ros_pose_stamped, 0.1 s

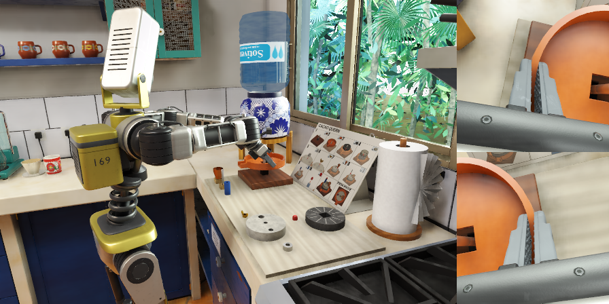R 634 -15 121, 61 -19 -77, -30 -95 0, 6. L 687 158 120, 61 -19 -77, -29 -96 0, 6. Base. Camera -221 -970 531, 53 81 -27, 83 -56 -4
right_pose: {position: {x: 0.6336, y: -0.0154, z: 0.1208}, orientation: {x: 0.929, y: -0.142, z: 0.336, w: 0.053}}
right_gripper: {position: 0.0055}
left_pose: {position: {x: 0.6873, y: 0.1579, z: 0.1198}, orientation: {x: 0.930, y: -0.139, z: 0.337, w: 0.052}}
left_gripper: {position: 0.0059}
base: {forward: 0.0000, left: 0.0000, turn_left: 0.000}

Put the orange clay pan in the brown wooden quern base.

right_pose: {position: {x: 0.6324, y: -0.0174, z: 0.1108}, orientation: {x: 0.929, y: -0.139, z: 0.338, w: 0.052}}
right_gripper: {position: 0.0000}
left_pose: {position: {x: 0.6859, y: 0.1583, z: 0.1098}, orientation: {x: 0.929, y: -0.142, z: 0.337, w: 0.052}}
left_gripper: {position: 0.0000}
base: {forward: 0.0000, left: 0.0001, turn_left: 0.001}
